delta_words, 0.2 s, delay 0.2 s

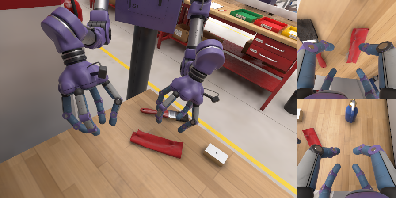R -77 433 364, 39 82 -42, -92 36 -15, 60, tips 0 -40 179, 40 0 179, 0 40 179, -40 0 179. L 168 514 499, -29 93 -21, 60 0 -80, 104, tips 0 62 179, 62 0 178, 0 -62 179, -62 0 179. Camera 1506, 11 65 75, 99 -16 0

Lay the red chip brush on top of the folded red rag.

R right 0 tipaway 0 close 1t500500500i501500500m500500500r499500500 L left 1 down 3 away 63 tipaway 10 cw 1 tipleft 12 open 1i500500500m500500500r500500500
